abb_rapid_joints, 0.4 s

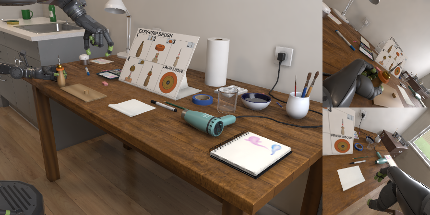R joints 122 74 -123 120 59 -90 101, 419 -422 245, 0 0 -100, 57 -82 0, 59, tips 15 10 124, 24 84 125, 6 84 125, -10 40 66, -21 39 59. L joints 18 31 -53 89 42 11 78, 465 11 66, 18 -98 -8, -98 -18 0, 24, tips 16 -25 125, 21 -63 125, 4 -66 125, -13 -67 121, -27 -60 109. Torso joints 310. Base. Camera -193 -1395 476, 64 67 -37, 72 -69 0
T_ROB_R: MoveAbsJ [122.5,74.2,-123.1,119.8,59.1,-89.5,100.6], vmax, fine, tool0;
T_ROB_R: g_MoveTo 59.3;
T_ROB_R: Set_thumb [14.6,9.6,124.2];
T_ROB_R: Set_index [23.7,84.0,125.4];
T_ROB_R: Set_middle [6.2,83.9,125.1];
T_ROB_R: Set_ring [-9.9,40.0,65.9];
T_ROB_R: Set_little [-21.5,39.2,59.3];
T_ROB_L: MoveAbsJ [18.2,31.1,-53.3,88.7,41.8,10.8,78.4], vmax, fine, tool0;
T_ROB_L: g_MoveTo 23.9;
T_ROB_L: Set_thumb [15.7,-25.2,124.5];
T_ROB_L: Set_index [20.7,-62.5,125.4];
T_ROB_L: Set_middle [3.8,-65.7,125.4];
T_ROB_L: Set_ring [-12.7,-67.0,121.4];
T_ROB_L: Set_little [-27.3,-60.1,109.4];
Set_torso [310.1];
Set_base [0.0,0.0,0.0];

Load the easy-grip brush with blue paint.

T_ROB_R: g_MoveTo 59.7;
T_ROB_R: Set_thumb [14.6,9.4,124.2];
T_ROB_R: Set_index [23.6,84.2,125.4];
T_ROB_R: Set_middle [6.1,83.5,125.2];
T_ROB_R: Set_little [-21.5,39.6,59.0];
T_ROB_L: MoveAbsJ [17.7,31.8,-51.2,92.2,41.9,7.4,77.3], vmax, fine, tool0;
T_ROB_L: g_MoveTo 7.8;
T_ROB_L: Set_thumb [14.8,-39.3,120.5];
T_ROB_L: Set_index [20.8,-55.6,123.4];
T_ROB_L: Set_middle [3.8,-60.7,123.4];
T_ROB_L: Set_ring [-12.0,-63.7,120.6];
T_ROB_L: Set_little [-27.2,-60.4,109.3];
